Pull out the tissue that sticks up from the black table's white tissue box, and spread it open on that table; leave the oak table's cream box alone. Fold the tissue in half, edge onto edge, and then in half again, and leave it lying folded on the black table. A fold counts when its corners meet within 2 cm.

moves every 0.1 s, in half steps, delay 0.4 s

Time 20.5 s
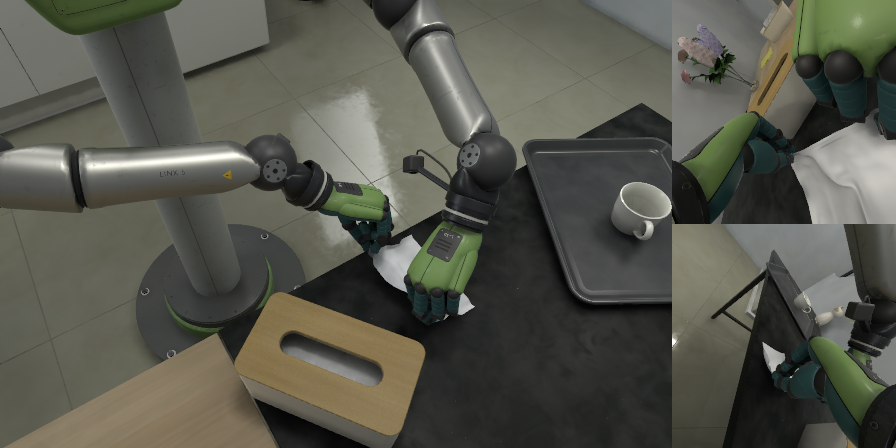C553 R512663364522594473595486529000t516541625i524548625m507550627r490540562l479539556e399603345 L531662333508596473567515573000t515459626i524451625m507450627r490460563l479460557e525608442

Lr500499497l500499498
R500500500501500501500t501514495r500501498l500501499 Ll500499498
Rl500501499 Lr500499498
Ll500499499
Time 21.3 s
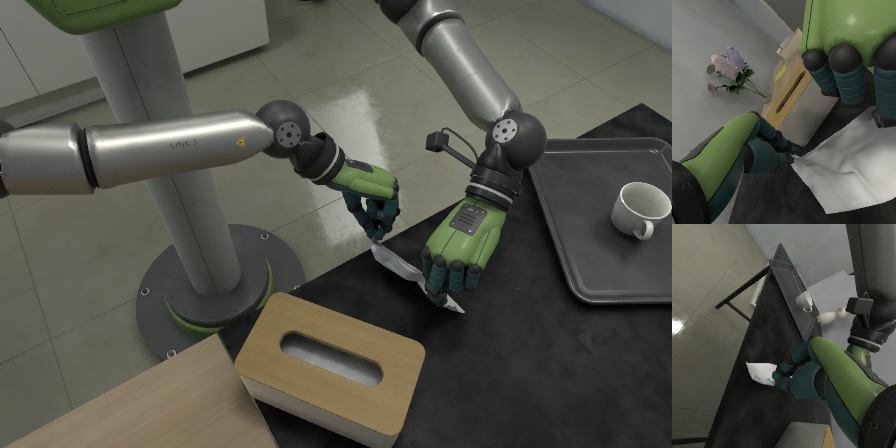C553 R513656365516593466595495530000t515542625i524548625m508551627r490542557l479540552e404598344 L533653335497594466567528569000t515459626i525451625m508451627r490459557l478459552e527607444

hold
hold
hold
hold
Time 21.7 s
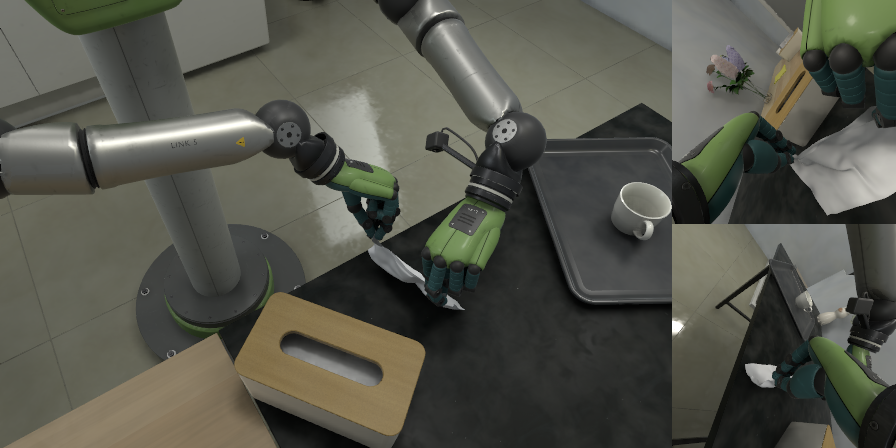C553 R513656365516593466595495530000t515542625i524548625m508551627r489543556l478541551e404598344 L533653335497594466567527569000t515459626i525451625m508451627r490458556l478458551e527607444

hold
hold
hold
hold
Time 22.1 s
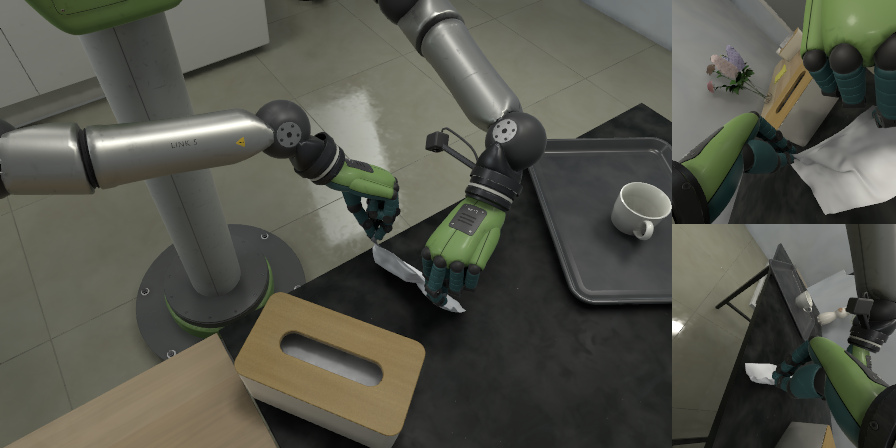C553 R513656365516593466595495530000t515542625i524548625m508550627r489543556l478542551e404598344 L533653335497594466567527569000t515459626i525451625m508451627r490457556l478458551e527607444

hold
hold
hold
hold
